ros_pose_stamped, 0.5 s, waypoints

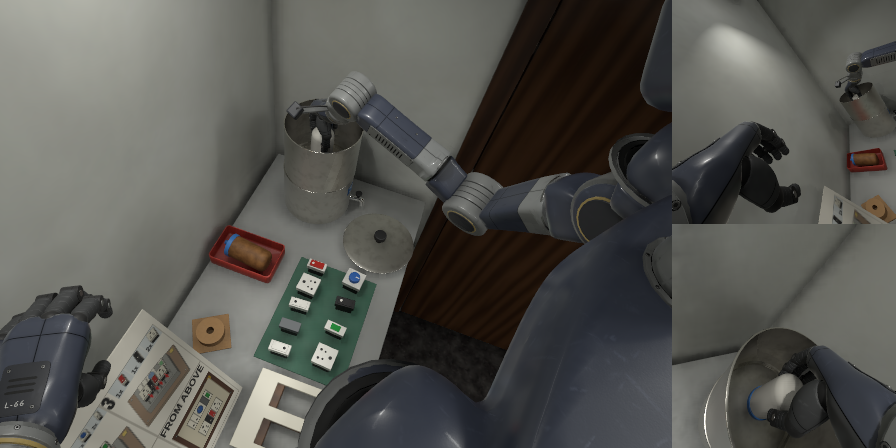R 648 -212 945, 0 0 -100, 92 -38 0, 44, tips 15 17 124, 21 75 125, 4 77 126, -13 69 122, -28 71 109. L 355 342 1184, 44 -25 -86, -74 43 -51, 43, tips 15 -18 124, 21 -76 125, 4 -76 125, -13 -77 122, -27 -79 110. Base. Camera 100 284 1638, 40 -43 -81, -64 -76 9
right_pose: {position: {x: 0.6476, y: -0.2123, z: 0.9454}, orientation: {x: 0.831, y: 0.556, z: 0.000, w: 0.001}}
right_gripper: {position: 0.0436}
right_thumb: {thumb_x: 0.0149, thumb_y: 0.0170, thumb_z: 0.1243}
right_index: {index_x: 0.0210, index_y: 0.0747, index_z: 0.1253}
right_middle: {middle_x: 0.0037, middle_y: 0.0766, middle_z: 0.1256}
right_ring: {ring_x: -0.0125, ring_y: 0.0686, ring_z: 0.1217}
right_little: {little_x: -0.0279, little_y: 0.0715, little_z: 0.1092}
left_pose: {position: {x: 0.3547, y: 0.3419, z: 1.1838}, orientation: {x: -0.481, y: 0.836, z: -0.227, w: 0.132}}
left_gripper: {position: 0.0432}
left_thumb: {thumb_x: 0.0149, thumb_y: -0.0177, thumb_z: 0.1244}
left_index: {index_x: 0.0207, index_y: -0.0756, index_z: 0.1253}
left_middle: {middle_x: 0.0043, middle_y: -0.0761, middle_z: 0.1254}
left_ring: {ring_x: -0.0125, ring_y: -0.0771, ring_z: 0.1215}
left_little: {little_x: -0.0272, little_y: -0.0793, little_z: 0.1095}
base: {forward: 0.0000, left: 0.0000, turn_left: 0.000}

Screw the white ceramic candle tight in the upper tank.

right_pose: {position: {x: 0.6498, y: -0.2135, z: 0.9447}, orientation: {x: 0.923, y: 0.385, z: -0.004, w: -0.001}}
right_gripper: {position: 0.0287}
right_thumb: {thumb_x: 0.0181, thumb_y: 0.0553, thumb_z: 0.1120}
right_index: {index_x: 0.0201, index_y: 0.0521, index_z: 0.1193}
right_middle: {middle_x: 0.0046, middle_y: 0.0624, middle_z: 0.1218}
right_ring: {ring_x: -0.0120, ring_y: 0.0659, ring_z: 0.1212}
right_little: {little_x: -0.0278, little_y: 0.0713, little_z: 0.1092}
left_pose: {position: {x: 0.3549, y: 0.3421, z: 1.1837}, orientation: {x: -0.481, y: 0.836, z: -0.227, w: 0.132}}
left_thumb: {thumb_x: 0.0150, thumb_y: -0.0178, thumb_z: 0.1244}
left_index: {index_x: 0.0207, index_y: -0.0757, index_z: 0.1253}
left_middle: {middle_x: 0.0043, middle_y: -0.0763, middle_z: 0.1255}
left_ring: {ring_x: -0.0125, ring_y: -0.0769, ring_z: 0.1215}
left_little: {little_x: -0.0272, little_y: -0.0791, little_z: 0.1096}
